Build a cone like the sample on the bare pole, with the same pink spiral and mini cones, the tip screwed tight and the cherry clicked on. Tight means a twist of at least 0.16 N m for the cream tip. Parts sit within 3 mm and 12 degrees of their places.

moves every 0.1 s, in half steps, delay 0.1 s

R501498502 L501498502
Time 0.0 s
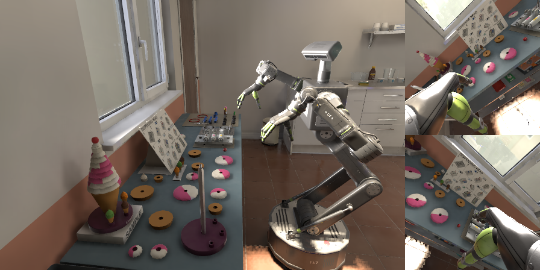C520 R564585590500600500402500519096t515488623i521606624m504606625r487607622l472604602e602538661 L580598495500600500598500481096t515512623i521394624m504394625r487393622l472396602e653596460

R501492502 L501492502
R503478503e500480497 L503478503e500482500
R503462503e499464498 L503462503e501466502
R501454502e499456498 L501454502e503456500
R501460502e499458496 L501458502e503460500
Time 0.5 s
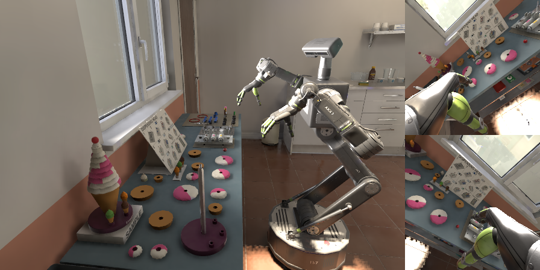C520 R564578590500600500402500519096t515488623i521606624m504606625r487607622l472604602e602531661 L580591495500600500598500481096t515512623i521394624m504394625r487393622l472396602e652590459

R501468502e497466497 L501466502e504468502
Re497482497
R504496502
L504498502
hold
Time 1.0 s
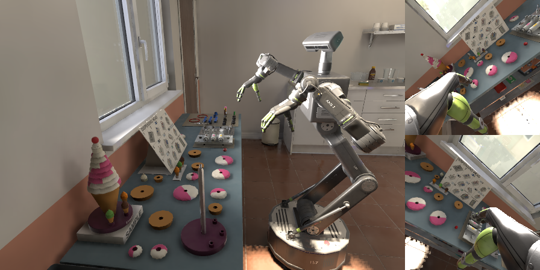C520 R564574590500600500402500519096t515488623i521606624m504606625r487607622l472604602e602527661 L579587495501600500598499481096t515512623i521394624m504394625r487393622l472396602e653585460

hold
hold
R503498500497500500500
R506502498495500497500
R512506493488502492500e500504503
R517508489481502487500e500506510
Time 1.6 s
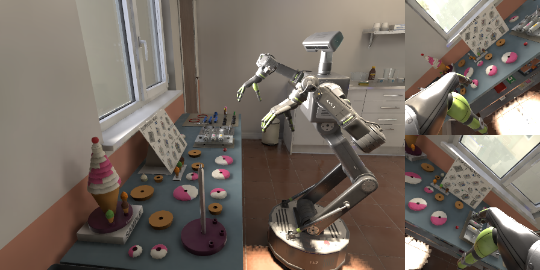C520 R565575589502600497402503519096t515488623i521606624m504606625r487607622l472604602e602527662 L580587495500600500598500481096t515512623i521394624m504394625r487393622l472396602e653585460

R522510482475504485500e500508513
R528510477468506480500e500512518
R534508472462508472500e499516521
R539502468455512467500e500518526
R542494463450516464500e503520529
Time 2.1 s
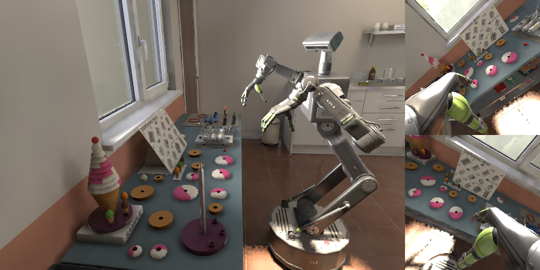C520 R572577582518594472405525520096t515488623i521606624m504606625r487607622l472604602e602530666 L580587495500600500598500481096t515512623i521394624m504394625r487393622l472396602e653585460

R545482460445518458500e504524533
R548468461441522450500e505528537
R542452463436528444500e506530539
R533436468432534436500e510532544
R522420477430536431500e513534544
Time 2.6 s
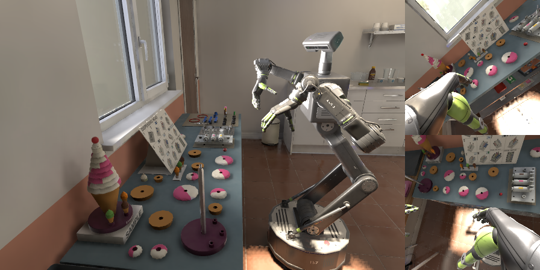C520 R584570569540552424430570511096t515488623i521606624m504606625r487607622l472604602e603537676 L580587495500600500598500481096t515512623i521394624m504394625r487393622l472396602e653585460

R507406489429540423500e515536544
R487398506429542416500e517538543
R465394526427544410500e522542549
R441400548427546405500e525540547
R423412571429548401500
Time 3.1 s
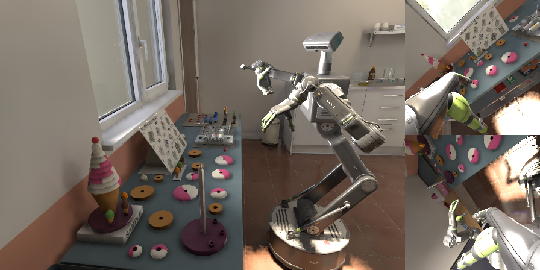C520 R579538568502461408500592461096t515488623i521606624m504606625r487607622l472604602e610548691 L580587495500600500598500481096t515512623i521394624m504394625r487393622l472396602e653585460

R407432592428548396500
R396460613425548393500
R393490629425548393500
R396518642425548396500
R405538653425550399500e543532537
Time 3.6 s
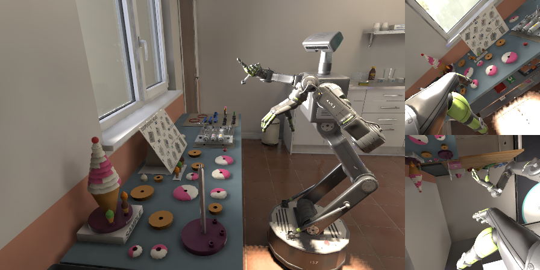C520 R552526595425451456532531410096t515488623i521606624m504606625r487607622l472604602e618556701 L580587495500600500598500481096t515512623i521394624m504394625r487393622l472396602e653586460

R419548660426552406500
R434552665430554415500
R452546666432554424500e537506526
R471538661433554431500e533506522
R492536648435552437500e531502519
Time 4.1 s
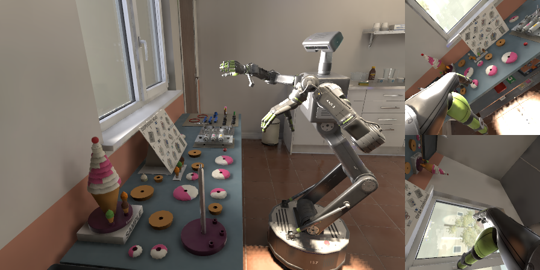C520 R530542641404522514477455414096t515488623i521606624m504606625r487607622l472604602e629561710 L580587495500600500598500481096t515512623i521394624m504394625r487393622l472396602e653586460

R514534634439548441500e530498517
R530534615442542444500e528498516
R542534595446536446500e527498514
R552530576448532449500
R559526560452528454500
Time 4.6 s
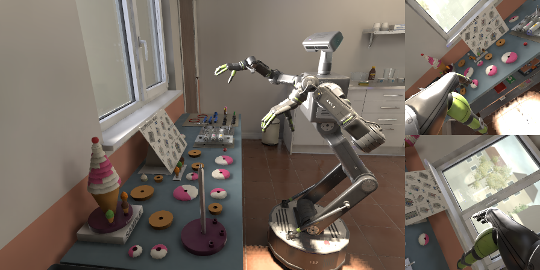C520 R536555675442579518420450467096t515488623i521606624m504606625r487607622l472604602e638561715 L580587495500600500598500481096t515512623i521394624m504394625r487393622l472396602e653585460

R564518546457524457500
R565510535461520459500e519496508
R564504528468514464500e518498506
R564500528475512469500
R563492526481510474500
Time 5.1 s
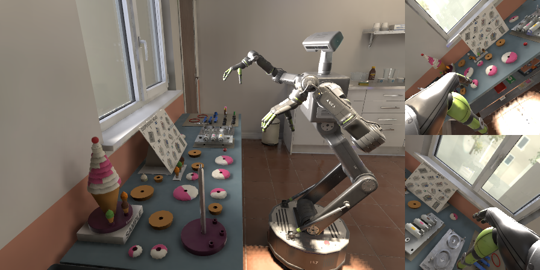C520 R556561687482598489402482503096t515488623i521606624m504606625r487607622l472604602e647559718 L580587495500600500598500481096t515512623i521394624m504394625r487393622l472396602e653586460

R557488526488506479500
R552488525495504484500
R540488524501502489500
R528490518502502493500e515486503
R516494510502502496500
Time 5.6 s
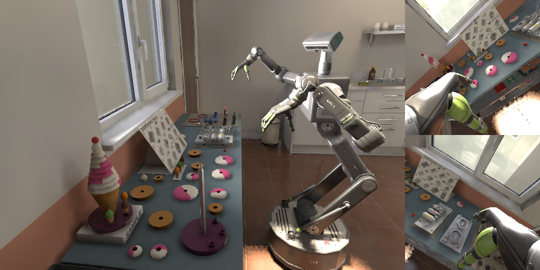C520 R570558693497598482400498509096t515488623i521606624m504606625r487607622l472604602e653557720 L580587496500600500598500481096t515512623i521394624m504394625r487393622l472396602e653586460

R507496502500500497500
hold
R500498500
hold
hold
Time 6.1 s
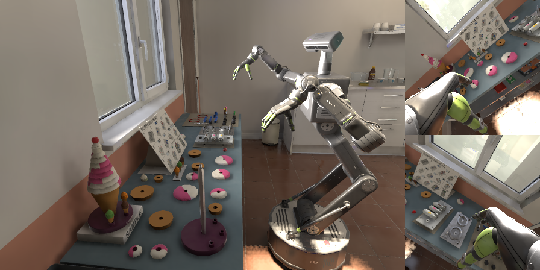C520 R571558694499598482400500510096t515488623i521606624m504606625r487607622l472604602e653556720 L580587496500600500598500481096t515512623i521394624m504394625r487393622l472396602e653586460

hold
hold
R503498500
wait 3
Li499500500m500504500
Li498500500m500524497r500516501l500505502
Li496500500m501550480r500543492l502529507
Li495500500m502554456r502562465l506557491
Lm502533457r503547448l507557463
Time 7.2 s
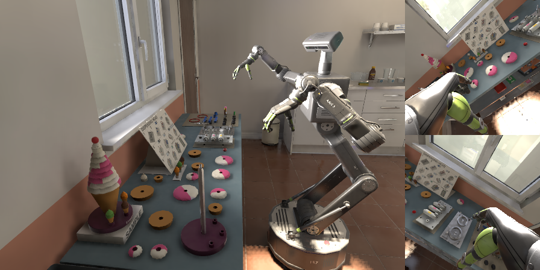C520 R572558694499598482400500510096t515488623i521606624m504606625r487607622l472604602e653556720 L580587495500600500598500481082t515512623i518395624m505435613r487427618l473416608e653586460

Lm501511475l504531455
Lm500502493r501503481l501507468
Lm500501495l500500490
Lr500499496l501500495
B505503497
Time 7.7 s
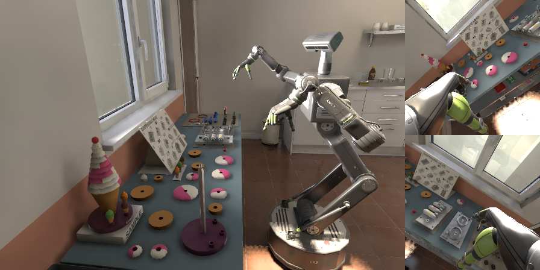C520 R572558694499598482400500510096t515488623i521606624m504606625r487607622l472604602e653556720 L580587495500600500598500481071t515512623i515396624m506456575r490460569l479462562e653586460

Lr500500498l500500498 B514509490
Lr500500499 B526516482
B537522475
B545527469
Ll500499500 B550530466
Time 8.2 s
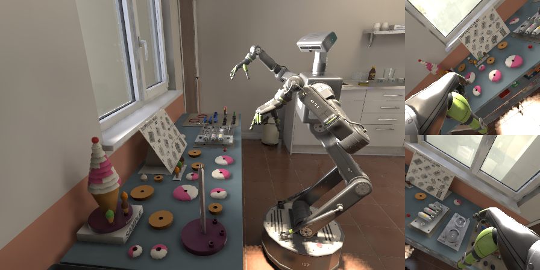C520 R563558695497598483401500517096t515488623i521606624m504606625r487607622l472604602e645556715 L556587497500600500597500474071t515512623i515396624m506456574r490460566l479462560e626585455

B552530465
B551529465
B547527468
B540524473
B530519479
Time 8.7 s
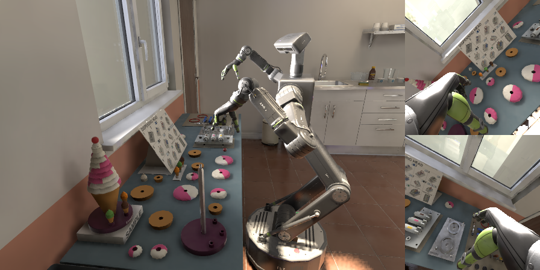C520 R548558698496598483404501528096t515488623i521606624m504606625r487607622l472604602e635556709 L519587501501600500593499463071t515512623i515396624m506456574r490460566l478461559e588586453

B519512486
L511494501
hold
hold
hold
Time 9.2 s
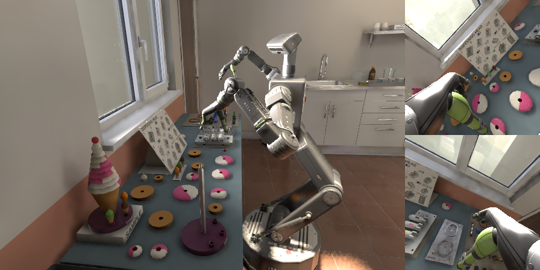C520 R547557700494598483405500532096t515488623i521606624m504606625r487607622l472604602e631556706 L510586504500600500592500460071t515512623i515396624m506456574r490460566l478461559e572586453

hold
hold
hold
hold
hold
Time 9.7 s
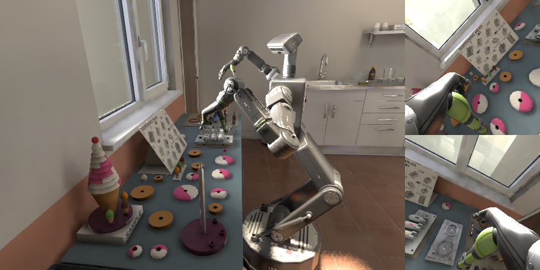C520 R545558699495598483405500532096t515488623i521606624m504606625r487607622l472604602e630556706 L509587504501600500592499460071t515512623i515396624m506456574r490460566l478461559e572586453

L499506498t500495501i500505501
L492516499500498500500t500488501i500512501
L480532498504490499500t500486501i500511500
L471548496509480498500t500487500i500507499
L458564493513466497500t500490500i500507499
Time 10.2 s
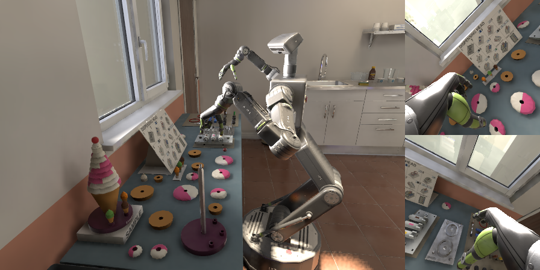C520 R545558699495598483405500532096t515488623i521606624m504606625r487607622l472604602e631556706 L505594504502600503594500467049t515497624i515410625m506456574r490460566l478461559e574588453

L448574493517456496500t500491500i500508500m500500499r500500499l501500499
L439580495519452498500t500496500i500504500m501500500r500499500l501500500
L433580498518450500500t500489500i500510500m500500499r500500499l500500499
L428574500521448504500t500501500i500499500m500500501r500500501l500500501
L422566502521448506500i500498500e466486502
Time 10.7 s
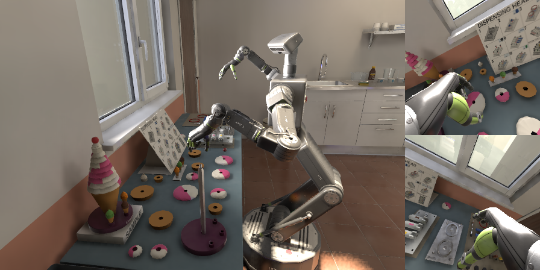C520 R545558699495598483405500532096t515488623i521606624m504606625r487607622l472604602e631556706 L488615503499598521599499511032t515486624i515420625m506456574r490460566l479461559e573589454

L417558506519448508500
L418550510519450508500
L428538513515458509500
L439526511512464508500e445478514
L449518508510470510500e455504521
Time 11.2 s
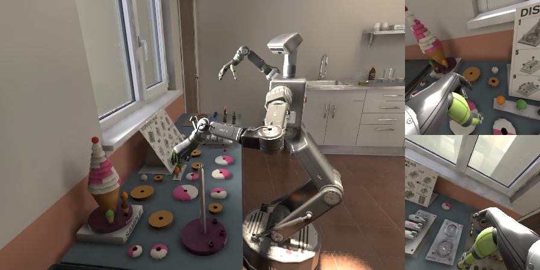C520 R545558699495598483405500532096t515488623i521606624m504606625r487607622l472604602e630556706 L467629506482593532586499550040t515491624i515416625m506456575r490460567l479461560e558581456

L456514510509474508500
L453518515507478505500
L444524523504484505500
L443526526
L452528524
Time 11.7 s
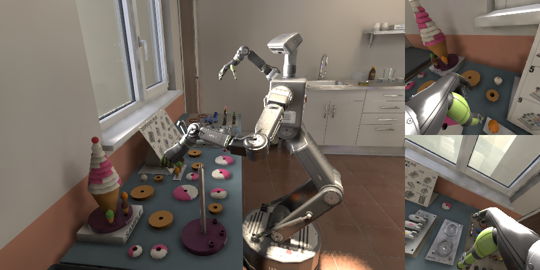C520 R545558699495598483405500532096t515488623i521606624m504606625r487607622l472604602e630556706 L454635511473591533577500564040t515491624i515416625m506456575r490460567l479461560e550594465

L469522515
L484514505
L494508499
L500504500501498502500
L500500500
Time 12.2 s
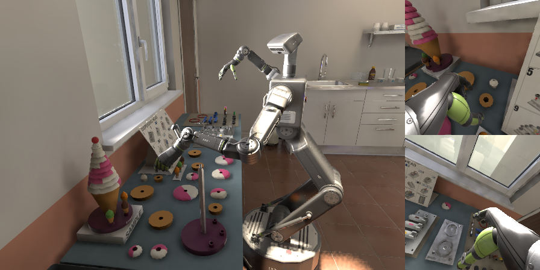C520 R545558699495598483405500532096t515488623i521606624m504606625r487607622l472604602e631556706 L447640514473590533577500564040t515491624i515416625m506456575r490460567l479461560e545601473

hold
hold
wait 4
L504496499
hold
hold
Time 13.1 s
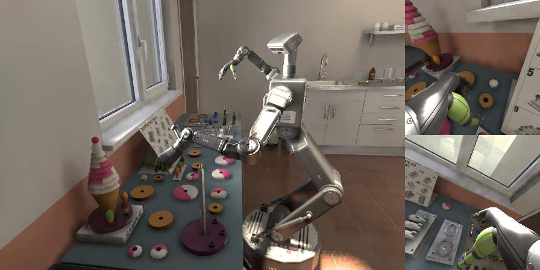C520 R545558699495598483405500532096t515488623i521606624m504606625r487607622l472604602e631556706 L447640514472590533576500565040t515491624i515416625m506456575r490460567l479461560e545601473

hold
L497500503
L491506505
L485514510
L479520515
L476530517
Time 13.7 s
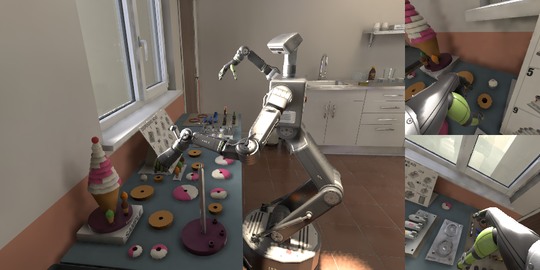C520 R545558699495598483405500532096t515488623i521606624m504606625r487607622l472604602e631556706 L444642515472590533576500565040t515491624i515416625m506456575r490460567l479461560e542604477

L474536516
L483536511500500500500
L491534505
L497526503
L500520500
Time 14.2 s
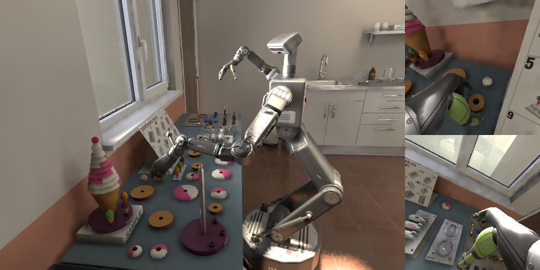C520 R545558699495598483405500532096t515488623i521606624m504606625r487607622l472604602e631556706 L439652519473590533577500564040t515491624i515416625m506456575r490460567l479461560e540608484

L502514499
L502510499
hold
L503500500
hold
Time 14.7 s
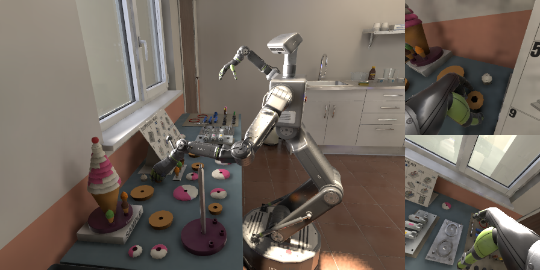C520 R545558699495598483405500532096t515488623i521606624m504606625r487607622l472604602e631556706 L439656519472590533577500564040t515491624i515416625m506456575r490460567l479461560e540609485

hold
Lt500495500i500505500
hold
Lt500495500i500505500
Lt500496500i500505500
Lt500497500i500505500
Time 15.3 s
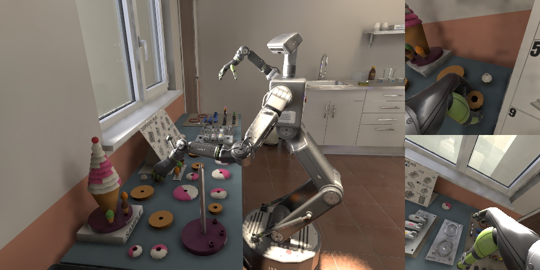C520 R545558699495598483405500532096t515488623i521606624m504606625r487607622l472604602e631556706 L439656519472590533577500564033t515486624i515421625m506456575r490460567l479461560e541609485

Lt500497500i500505500
Lt500496500i500505500
Li500504499m500500499r500500499l500500499
Lt501490498i501509498m500500497r500500497l500500497
Lt501485497i501513497
Lt501486498m500500497r500500497l501500497
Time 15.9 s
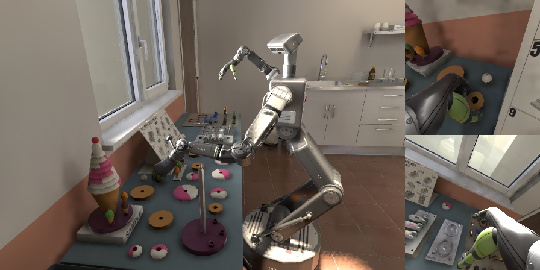C520 R545558699495598483405500532096t515488623i521606624m504606625r487607622l472604602e631556706 L439656519472590533577500564027t515483624i515426625m506456573r490460565l479461559e541609485

Lt501486498i502515498m500500497r500500497l501499498
Lm500500497r500500497l501499498
Lm500500497r500500497l500500498
hold
L502496499i501514497m500500497r500500497l500500498
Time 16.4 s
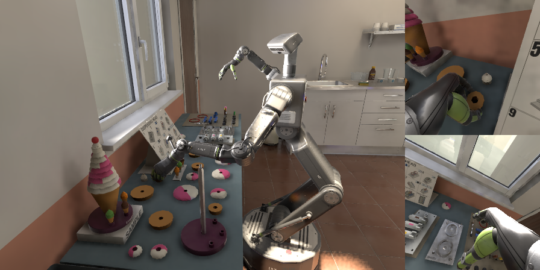C520 R545558699495598483405500532096t515488623i521606624m504606625r487607622l472604602e631556706 L439656519472590533577500564026t515482624i516427626m506456568r491460560l479460554e541609485

L502488499
L503478497m500500497l500499498
L506462495m500500497r499499498e499482483
L512446490
L525430480
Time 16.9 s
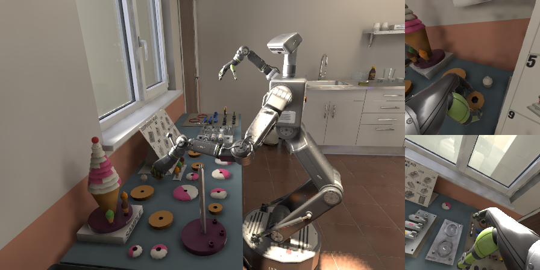C520 R545558699495598483405500532096t515488623i521606624m504606625r487607622l472604602e631556706 L440648518472590533576500564026t515483624i515427626m506456563r490459557l478459552e541606481

L536424471m500499499r500498499l500499499
L538426474
L536432484
L534432498e507462468
L534430511
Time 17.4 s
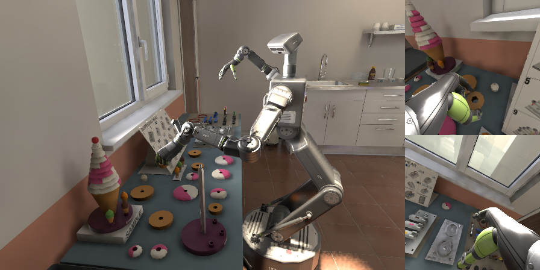C520 R545558699495598483405500532096t515488623i521606624m504606625r487607622l472604602e631556706 L449629513472590533576500565027t515483624i515427626m506455562r490458556l478458551e545596469

L535436518
L532446517
L524464511
L515478506
L507488502
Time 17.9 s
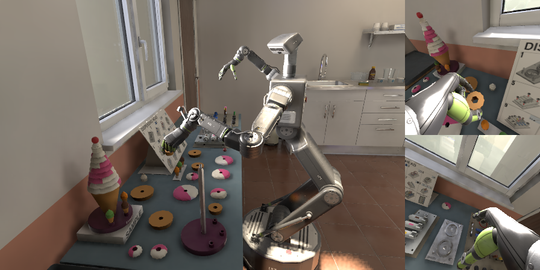C520 R545558699495598483405500532096t515488623i521606624m504606625r487607622l472604602e631556706 L456617516472590533576500565027t515483624i515427626m506455562r490458556l478458551e545591467

hold
L503498500500502500500
hold
hold
B500500501
B500501509
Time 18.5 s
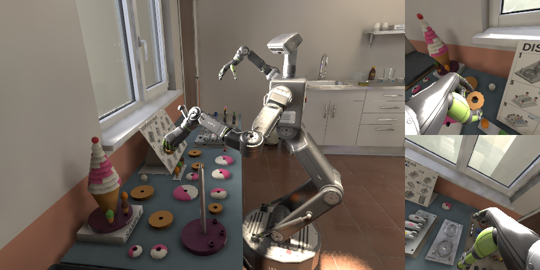C520 R545558699495598483405500532096t515488623i521606624m504606625r487607622l472604602e631556706 L457616517473590533577500564027t515483624i515427626m506455562r490458556l478458551e545591466

B500502523
B500504539
B499505552
B499506561
B499506567
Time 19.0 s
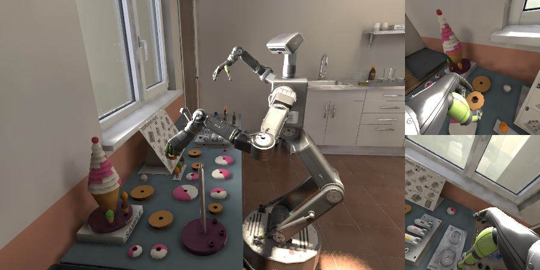C520 R528558687497598482402500519096t515488623i521606624m504606625r487607622l472604602e609556704 L465616494469590529568500574027t515483624i515427626m506455562r490458556l478458551e562591454

B499506568
B499506564
B499505557
B499504546
B500503531
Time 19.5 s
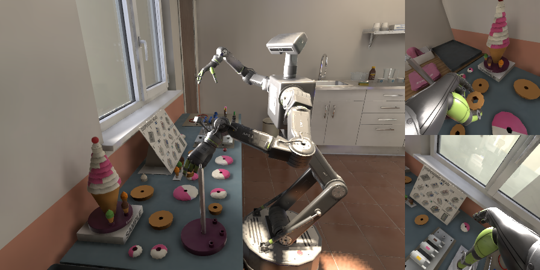C520 R505558661501598483400500497096t515488623i521606624m504606625r487607622l472604602e583556697 L486616459463590522550500587027t515483624i515427626m506455562r490458556l478458551e586591443

B500501515
hold
hold
hold
hold
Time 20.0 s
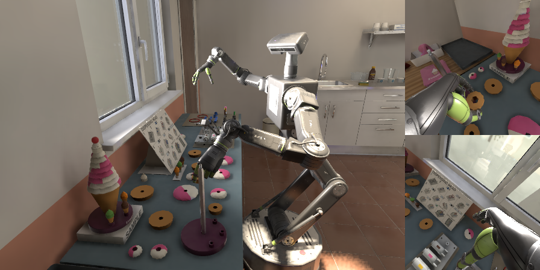C520 R500558654502598483400500491096t515488623i521606624m504606625r487607622l472604602e575556694 L492616451462590519545500589027t515483624i515427626m506455562r490458556l478458551e594591440

hold
L506490498
L512480498
L519466495500504500500
L525452490500510500500
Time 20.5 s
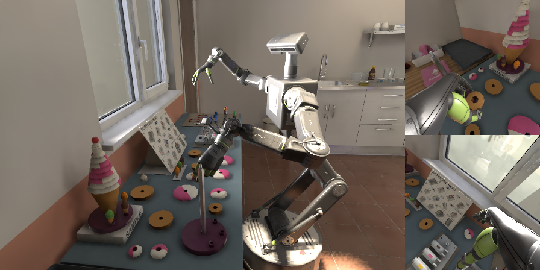C520 R500558654502598483400500491096t515488623i521606624m504606625r487607622l472604602e575556694 L494614450462590519545500589027t515483624i515427626m506455562r490458556l478458551e595588439

L530442486500516500500
L529438484500518500500
L524442485500516500500
L520450486500514500500
L519448479500516500500
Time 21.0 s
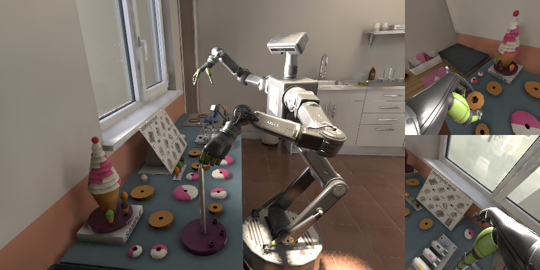C520 R500558654502598482400500491096t515488623i521606624m504606625r487607622l472604602e575556694 L500600447464590524556500583027t515483624i515427626m506455562r490458556l478458551e603576435

L518438472500520500500
L518428462500522500500
L516420450500524500500
L510422443500526500500
L500436440500524500500
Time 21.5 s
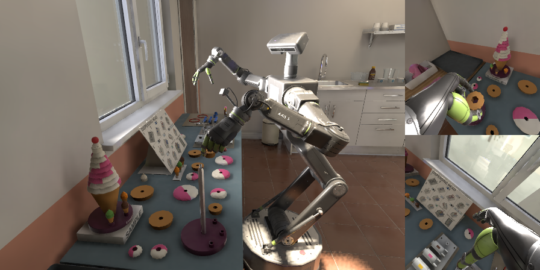C520 R500558654502598482400500491096t515488623i521606624m504606625r487607622l472604602e575556694 L504581436470590531572500569027t515483624i515427626m506455562r490458556l478458551e604573434

L493456441500520500500
L488476445500518500500t500486498r500499500
L484494446498516501500
L480506447498512501500
L478518451
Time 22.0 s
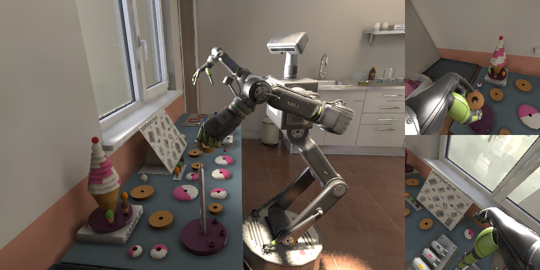C520 R500558653502598483400500491096t515488623i521606624m504606625r487607622l472604602e575556694 L502573422476590536583499556027t515483624i515427626m506455562r490457556l478458551e604554434

L478524461500502503500
L484520474
L492510484
L498502494
L502500499
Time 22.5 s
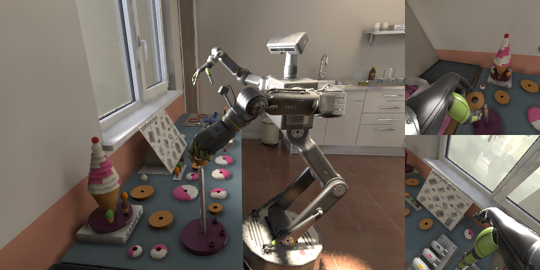C520 R500558653502598483400500491096t515488623i521606624m504606625r487607622l472604602e575556694 L497578411477590537585500553027t515483624i515427626m506455562r490457556l478458551e599544436

L503500500
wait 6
L503496503
hold
hold
hold
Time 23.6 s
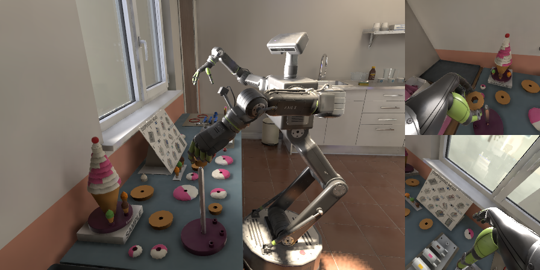C520 R500558654502598483400500491096t515488623i521606624m504606625r487607622l472604602e575556694 L497579411477590536585500553027t515483624i515427626m506455562r490457556l478458551e599544436

L502498509
L501498517
L502498527499498498500t502485498
L501500533499496498500
L502506527500496500500
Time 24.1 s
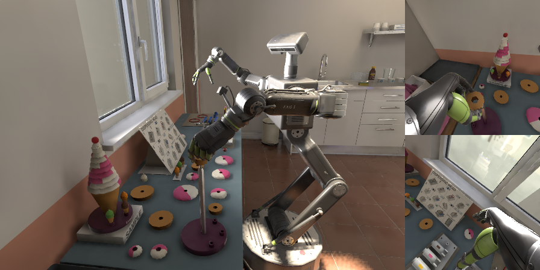C520 R500558653502598483400500491096t515488623i521606624m504606625r487607622l472604602e575556694 L497579415477590536584500554027t515483624i515427626m506455562r490457556l478458551e600545435

L501510517
L501516507502500499500
L501518502
L503518500
L504520502
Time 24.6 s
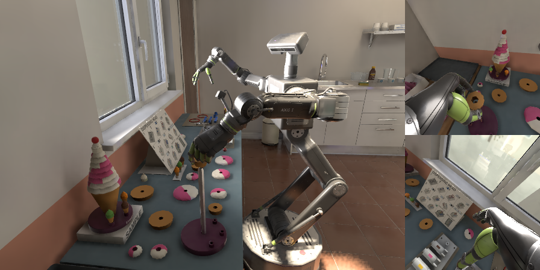C520 R500558654502598483400500491096t515488623i521606624m504606625r487607622l472604602e575556694 L496584418477590536583499555027t515483624i515427626m506455562r490457556l478458551e601548435

L503522503
L501524502
L503536500
L503550500
L501564502
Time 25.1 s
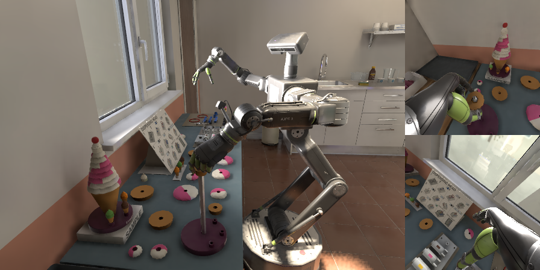C520 R500558654502598483400500491096t515488623i521606624m504606625r487607622l472604602e575556694 L496594418477590536583499555026t515482624i515427626m506455562r490457556l478458551e602552434

L501576502
L501582502
L501582502
L501582502
L501582502
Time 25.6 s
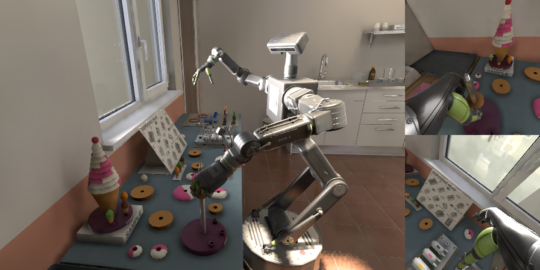C520 R500558654502598483400500491096t515488623i521606624m504606625r487607622l472604602e575556694 L497615418477590536583499555027t515482624i515427626m506455562r490457556l478458551e600554434

L498582501
L498580501
L501564502
L501542502
L501532504
